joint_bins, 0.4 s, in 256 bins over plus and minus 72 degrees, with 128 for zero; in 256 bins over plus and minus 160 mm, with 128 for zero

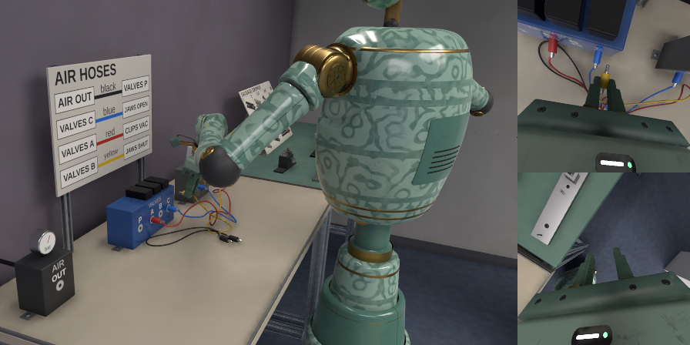R joints -20 66 4 128 71 -94 71, 338 -428 149, 30 -16 -94, -17 -98 11, 34. L joints 10 51 -24 117 67 -108 101, 392 354 104, 27 15 -95, 52 -85 1, 14. Torso joints 433. Base. Camera -710 1078 625, 71 -63 -32, -65 -76 6

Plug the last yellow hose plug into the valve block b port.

128 128 128 128 128 128 128 79 120 134 133 128 126 138 122 0 128 128 128 128
